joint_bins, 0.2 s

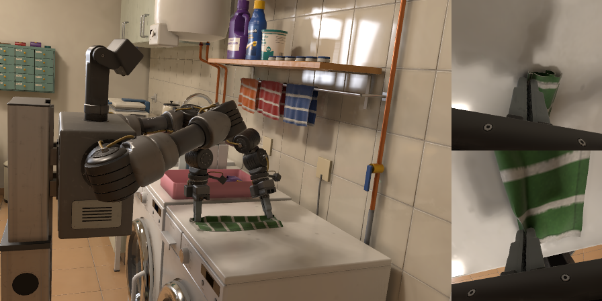R joints 110 -23 -107 87 -69 19 19, 402 127 870, 3 -5 -100, 2 -100 5, 2. L joints 100 22 -112 73 -48 21 -27, 671 122 870, 15 -42 -89, 2 -90 43, 3. Torso joints 637. Base. Camera -50 -1242 1375, 36 92 -18, 93 -35 8

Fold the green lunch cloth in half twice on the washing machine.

130 126 125 127 131 130 129 1 128 128 128 127 129 129 127 0 128 128 128 128
